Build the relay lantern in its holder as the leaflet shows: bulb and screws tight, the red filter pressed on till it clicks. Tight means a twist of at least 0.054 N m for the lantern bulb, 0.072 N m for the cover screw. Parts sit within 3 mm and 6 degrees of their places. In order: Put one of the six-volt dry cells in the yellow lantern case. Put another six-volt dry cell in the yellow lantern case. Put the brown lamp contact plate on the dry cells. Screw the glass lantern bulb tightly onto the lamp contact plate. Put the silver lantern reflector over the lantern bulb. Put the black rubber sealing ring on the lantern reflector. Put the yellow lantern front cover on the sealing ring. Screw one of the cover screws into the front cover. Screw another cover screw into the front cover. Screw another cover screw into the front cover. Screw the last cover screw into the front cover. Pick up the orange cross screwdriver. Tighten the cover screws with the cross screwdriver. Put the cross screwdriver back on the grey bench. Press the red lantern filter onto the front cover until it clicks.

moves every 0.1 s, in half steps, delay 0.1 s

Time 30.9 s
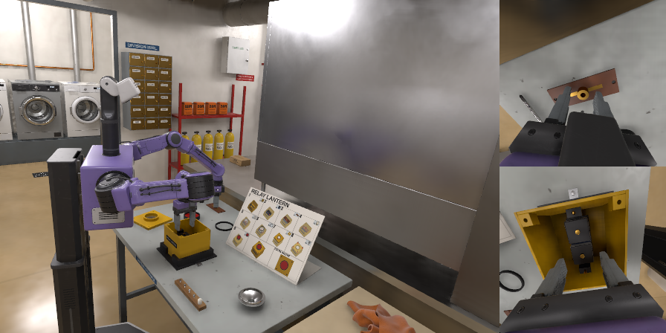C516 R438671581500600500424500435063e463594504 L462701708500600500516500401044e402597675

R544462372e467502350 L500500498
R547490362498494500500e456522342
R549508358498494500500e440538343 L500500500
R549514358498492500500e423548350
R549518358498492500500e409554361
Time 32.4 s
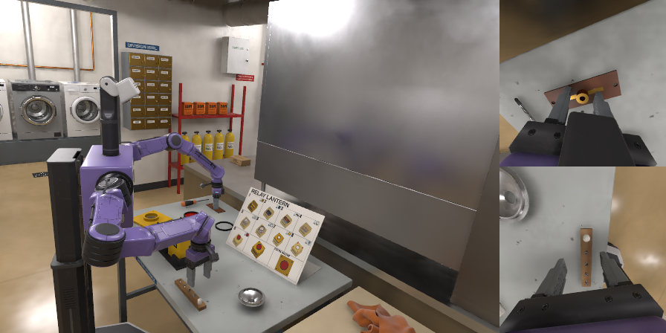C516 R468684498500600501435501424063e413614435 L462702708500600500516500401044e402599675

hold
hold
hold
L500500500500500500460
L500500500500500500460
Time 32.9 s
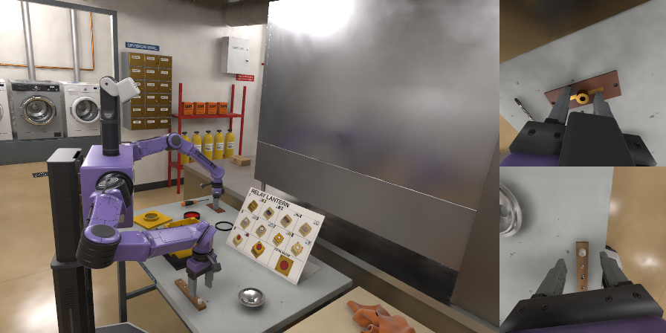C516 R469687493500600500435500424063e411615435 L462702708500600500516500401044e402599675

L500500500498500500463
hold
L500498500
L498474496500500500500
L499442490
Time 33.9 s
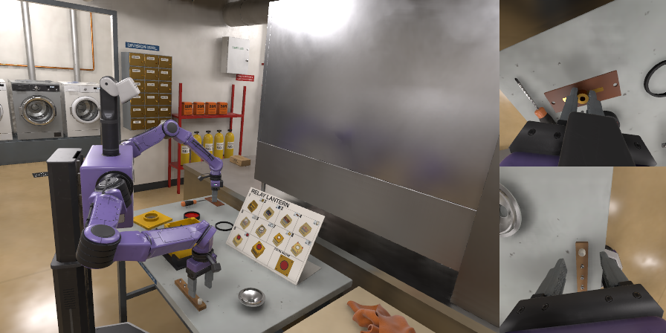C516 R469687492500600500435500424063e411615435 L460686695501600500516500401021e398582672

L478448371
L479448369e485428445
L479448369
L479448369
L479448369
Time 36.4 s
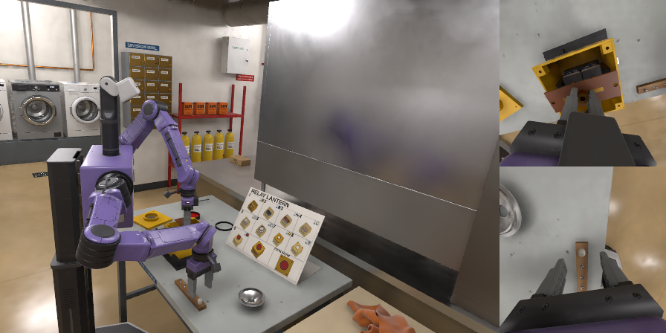C516 R469687492500600500435500424063e411615435 L441667578500600500517500401021e396551615

hold
L500500500
L500502500
L502504498500502500500
L502508498
L500512500e510508502
L500514500e512510505
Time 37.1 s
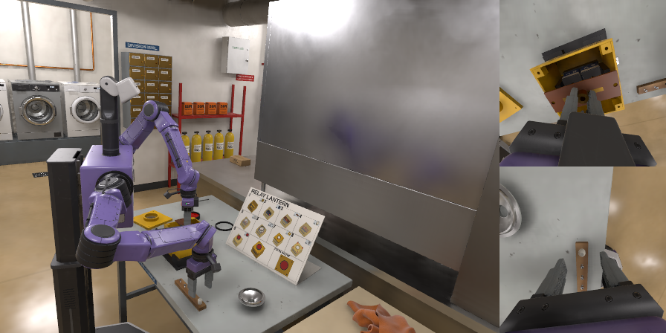C516 R469687492500600500435500424063e411615435 L442668578500600500516500401021e397552615

L500514500e512510507
L500512500e510508502
L500512500e510508502
L500512500e510508500
L500514500
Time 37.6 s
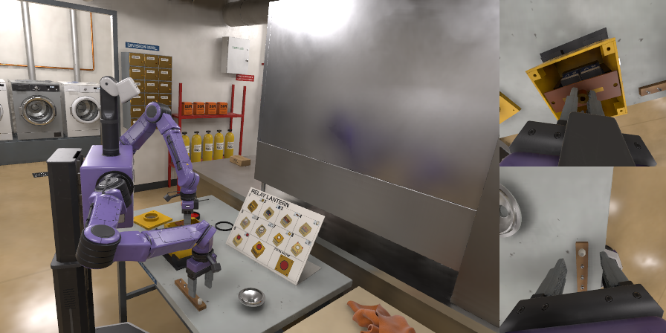C516 R469687492500600500435500424063e411615435 L442672578500600500516500401021e400554615

L500514500
L498514500
L498512500
L500512500
L500512502
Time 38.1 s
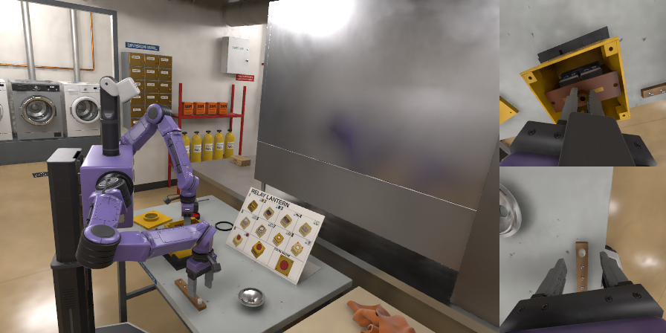C516 R469687492500600500435500424063e411615435 L442675578500600500516500401021e401555615

L500514502
L500514502
L500514500e510510502
L500512500e512510505
L500512500e512510507
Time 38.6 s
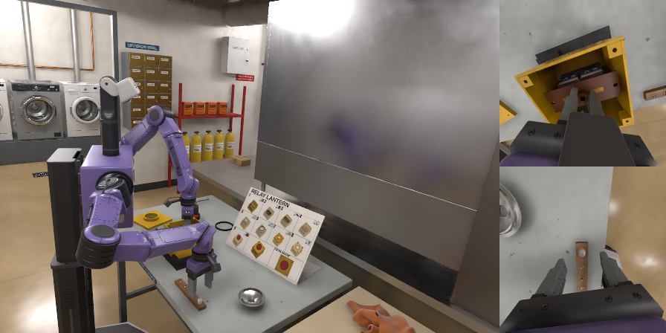C516 R469687492500600500435500424063e411615435 L442678578500600500516500401021e403557614

L500512500e510510502
L498514500e510510502
L498512500
hold
L500500500
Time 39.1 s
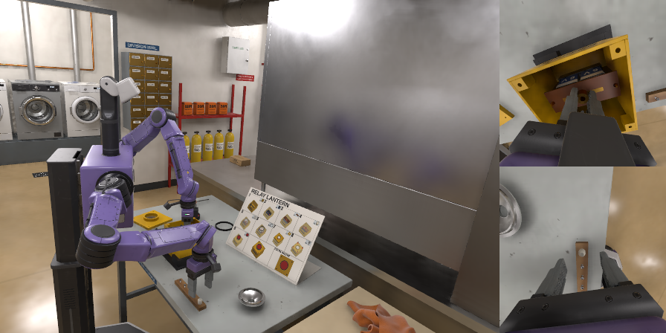C516 R469687492500600500435500424063e411615435 L442680578500600500516500401021e405559615

hold
hold
hold
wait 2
R500500500500500500471 L500500500500500500515
hold
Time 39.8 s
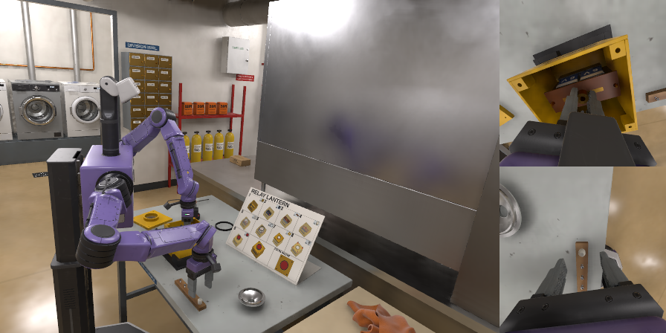C516 R469687492500600500435500424063e411615435 L442680578500600500516500401021e405559615

hold
hold
hold
R500518502 L502474502
R500546504 L506442504
R500564504 L533420516
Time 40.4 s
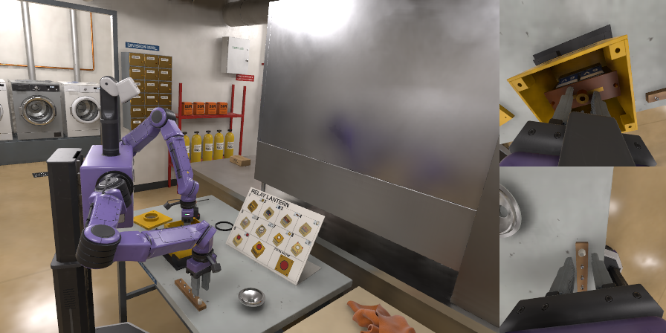C516 R469688492500600500435500424034e411615435 L442680578500600500516500401036e405559615

R500564504 L569422529
R500546502 L602442547
L617468562
L608498583e540546550
L589524601e539550556
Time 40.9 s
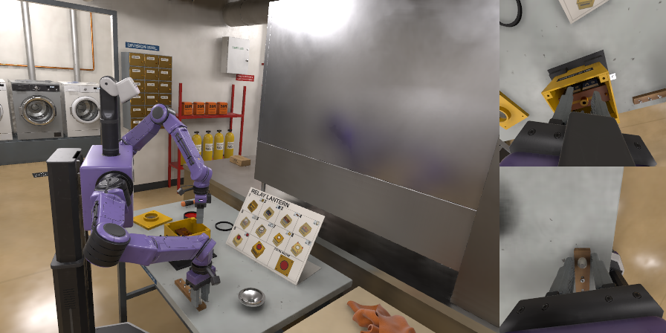C516 R469700493499600500435500424034e416614436 L457665585500600500516500401036e404558624

L564546615
L548560623
L540568624
L538570622
L536570622
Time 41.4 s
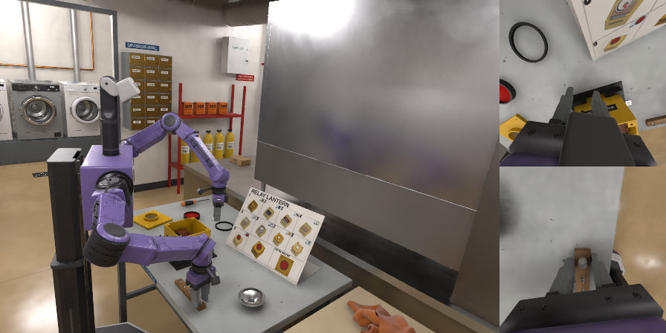C516 R469699493500600500435500424034e415614436 L473674610500600500516500401036e412569637

L534570622
L531562610e513564551
L526552589e508556542
L515532557
L507516528
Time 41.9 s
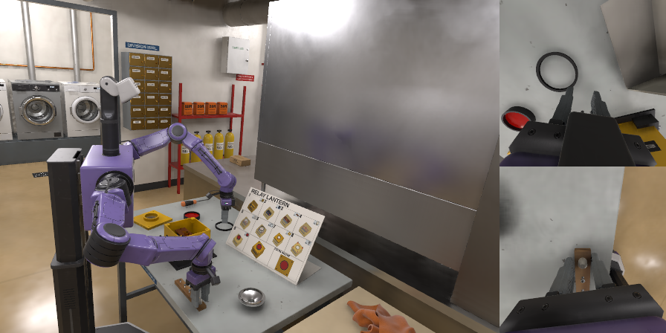C516 R469699493500600500435500424034e415614436 L480689635500600499516500401036e415583649

hold
hold
hold
hold
R500502500
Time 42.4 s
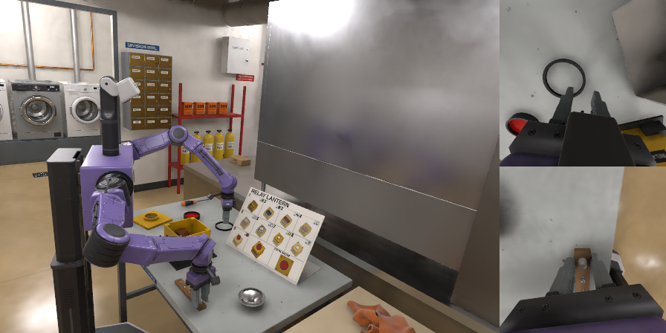C516 R469699493500600500435500424034e415614436 L481691638500600500516500401036e415585651

R500504500
R498506500
R498506500498500500500
R498506500
R500506500
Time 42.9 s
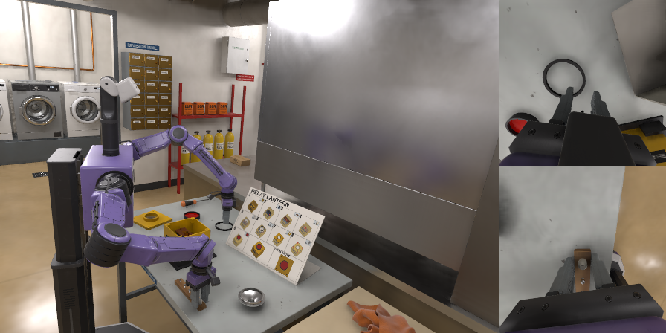C516 R469700493500600500435500424033e416614436 L481691638500600500516500401036e415585650

R500500500
hold
hold
hold
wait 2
R498496500500500498500
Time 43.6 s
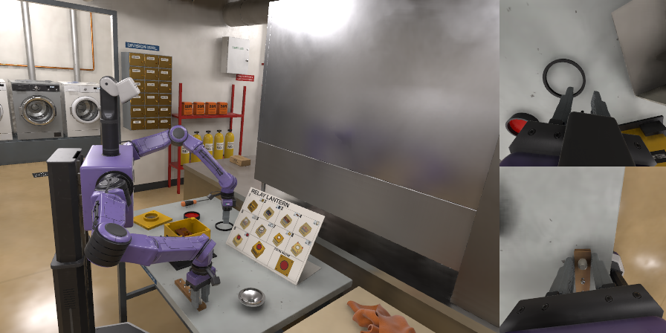C516 R469700493500600500435500424034e416614436 L481691638500600500516500401036e415585650

R498492500
hold
R500496500502500500500
hold
hold
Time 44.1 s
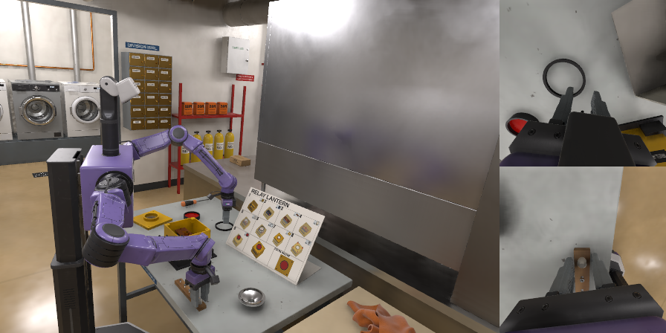C516 R469699493501600500435500424034e415614436 L481691638500600500516500401036e415585650

hold
R500500500500500500476
hold
hold
hold
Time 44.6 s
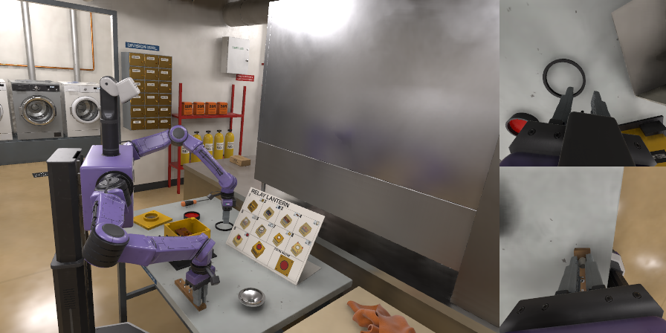C516 R469699493500600501435501424015e415614436 L481691638500600500516500401036e415585650

R500482500
R498450500
R495416514500482500500
R486396535498452500500
R479396563498420500500
R471412591498402502500
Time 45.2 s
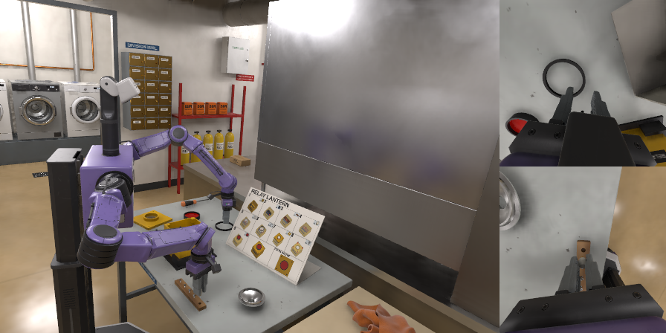C516 R468687495501600501444501417015e411615435 L481691638500600500516500401036e415585650

R464430610500392502500
R462442620500390502500
R460446622500390500500
R458446624500390500500
R458448624500390502500
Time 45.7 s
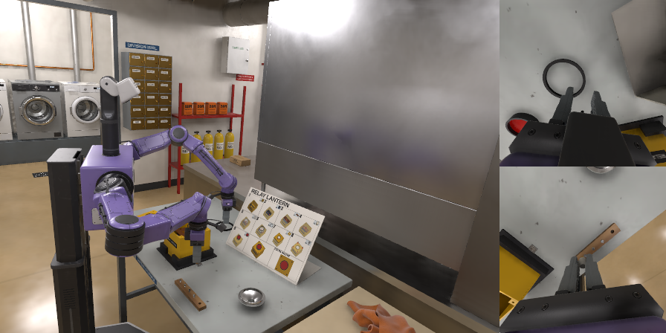C516 R461671518501600499520499402015e428608442 L481691638500600500516500401036e415585650

R458450626502390502500e599448595
R458458628502390502500e593456603
R457470632502392502500e588466617
R457486634502392502500e582478630
R455502634502390500500e573498638
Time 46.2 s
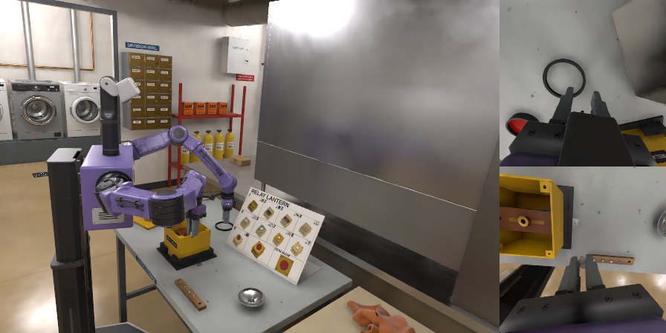C516 R452661546501600499587499450015e450596463 L481691638500600500516500401036e415585650

R455518632502390500500
R458530628502392500500
R465544606502402502500
R477556569502418502500e520562571
R488554533504442502500e508558534
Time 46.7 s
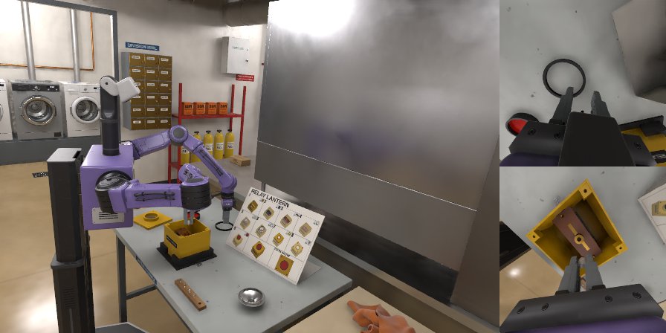C516 R443664574501600499596500530015e463598494 L481691639500600500516500401036e415585650

Re504536506
R498514500502488500500
hold
R498502500
hold
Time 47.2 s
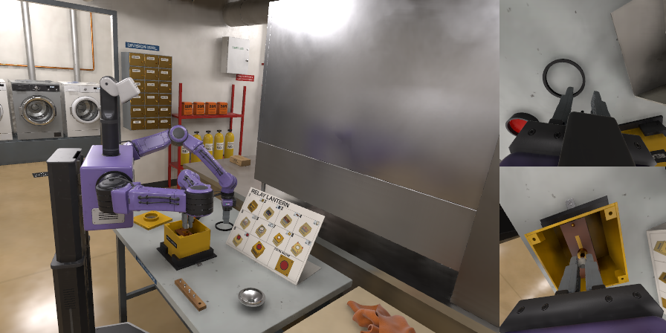C516 R442671578500600500585500553015e464606498 L481691638500600500516500401036e415585650

hold
hold
R500500500
R500502502
R500504502
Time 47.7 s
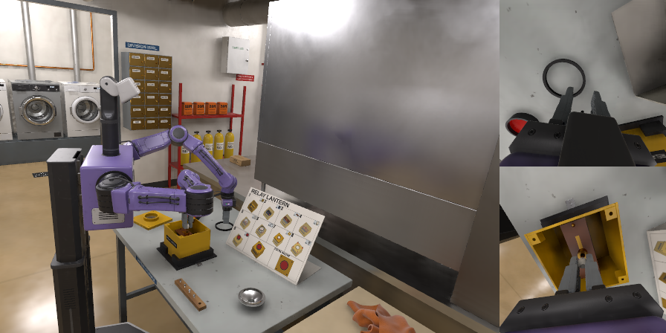C516 R442671578500600500585500553015e464606498 L481691638500600500516500401036e415585650

R500508502
R500512500
R500514500
R500514498
R500514500
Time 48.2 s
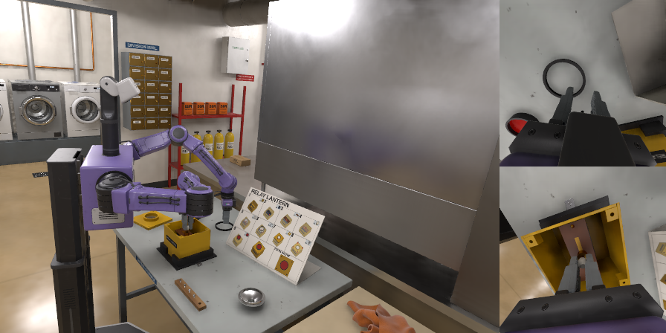C516 R442674578500600500585500553015e464607498 L481691638500600500516500401036e415585650

R500514500
R500512500
hold
R500500500
hold
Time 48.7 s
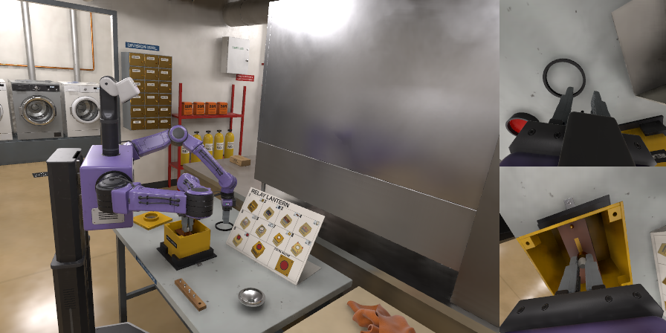C516 R442675578500600500585500553015e465608498 L481691638500600500516500401036e415585650

hold
hold
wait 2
R500500500500544500500
R500500500500590500500e500474502
R500500500500622500500
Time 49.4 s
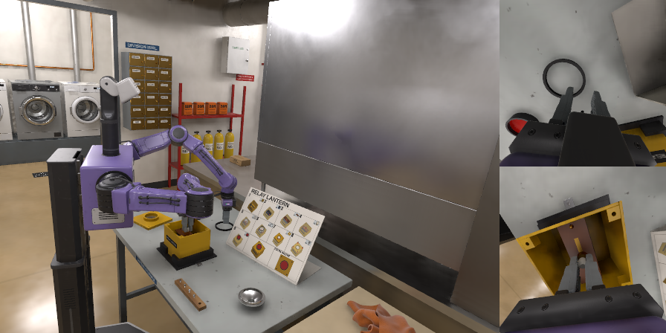C516 R442675578500600500588500548015e464607499 L481691638500600500516500401036e415585650

R500500500500628500500e498464504
R500500500500628500500
R500500500500628500500e496464508
R500498500500628500500
R500498500500628500500e494464510
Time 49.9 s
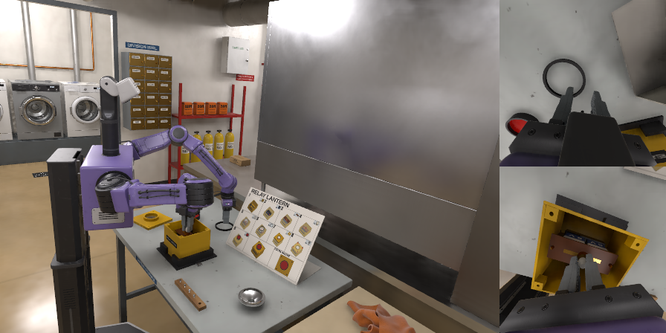C516 R442676578500600500589500455015e464599500 L481691638500600500516500401036e415585650

R500500500500628500500
R500500502500628500500e491462514
R500498502500628498500
R500498502500630500500e487458515
R500500500500630500500
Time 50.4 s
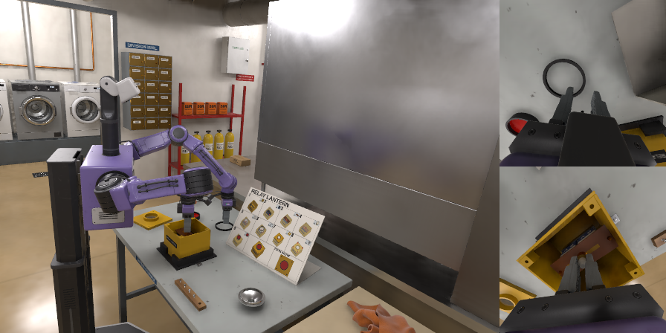C516 R442676578500600500511500401015e462590503 L481691638500600500516500401036e415585650

R502500500500630500500e485460515
R502498500500628500500
R500498502500628500500e481456519
R500498502500628500500
R500500500500628500500e475454525
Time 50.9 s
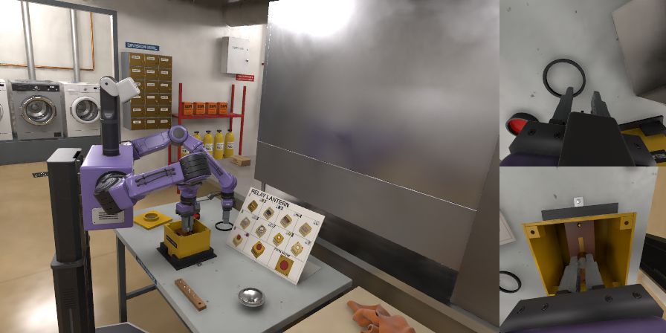C516 R442676578500600500422500437015e458580507 L481691638500600500516500401036e415585650

R502500500500628500500e473454525
R502500500500628500500
R502498500500630500500e466452530
R500498500500630500500
R500498500500630500500e458454534
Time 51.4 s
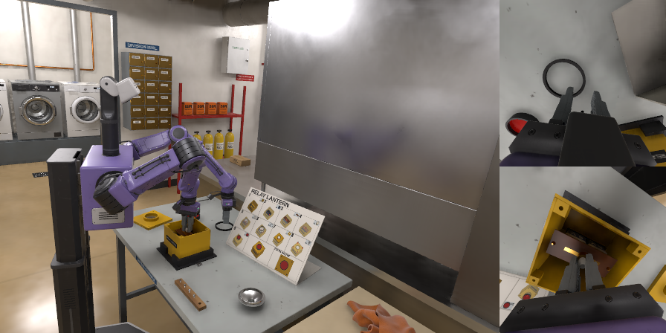C516 R442676578500600500405500531015e452569513 L481691638500600500516500401036e415585650

R500498500500628500500
R500498500500628500500e452458538
R500498500500628500500
R500500500500628500500e448464541
R500500500500628500500
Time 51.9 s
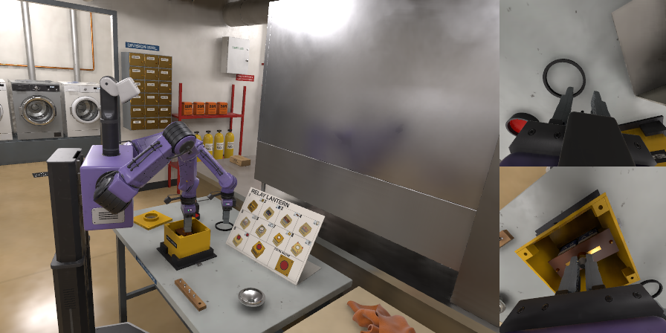C516 R442676578500600500476500597015e442559522 L481691638500600500516500401036e415585650

R500500502500628500500
R500498502500628500500e444476541
R500498502500628500500
R500498502502628500500
R502498502502628498500e446486535
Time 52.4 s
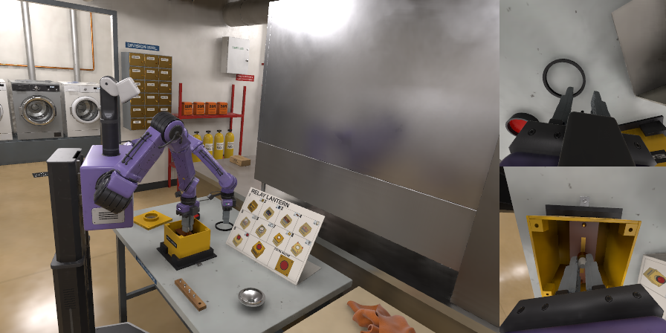C516 R442676578500600500568501573015e429553531 L481691638500600500516500401036e415585650

R502498502500620498500
R502500502500584498500
hold
hold
hold
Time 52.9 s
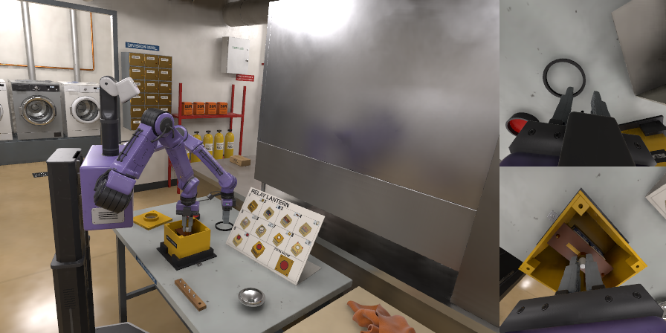C516 R442676578500600500600500505015e420551538 L481691638500600500516500401036e415585650

hold
R502500502500496500514
R502500502500486500511
R500500500500448500500
R498500498500406500500e538504470
